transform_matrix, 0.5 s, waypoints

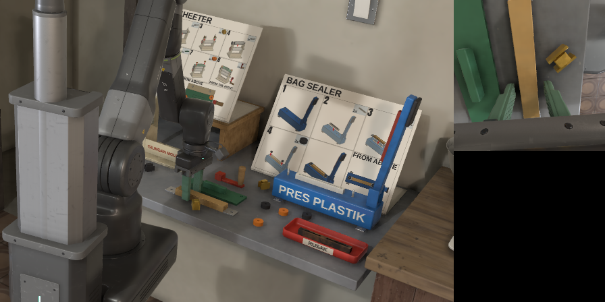R 430 -63 17, 0 0 -100, -97 24 0, 41. Base. Camera -1113 -568 866, 88 24 -40, 30 -95 10
matrix: -0.235 -0.972 -0.002 0.430 -0.972 0.235 0.001 -0.063 -0.001 0.002 -1.000 0.017; gripper: 0.041
base: 0.000 0.000 0.000

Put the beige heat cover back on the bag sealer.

matrix: -0.235 -0.972 -0.001 0.430 -0.972 0.235 0.001 -0.063 -0.001 0.002 -1.000 0.017; gripper: 0.011
